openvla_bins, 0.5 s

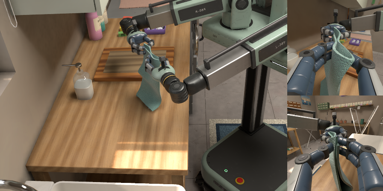R 9 -194 1532, 35 54 -77, -93 27 -23, 3, tips 0 -9 144, 12 12 147, -12 11 146. L 35 -146 1489, -37 -56 75, 93 -28 24, 3, tips 0 12 146, 12 -7 148, -12 -8 147. Camera 1051, -9 -78 -62

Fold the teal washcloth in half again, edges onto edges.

128 128 128 128 128 128 0 128 128 128 128 128 128 128 128 128 128 128 128 128 128 128 0 128 128 128 128 128 128 128 128 128
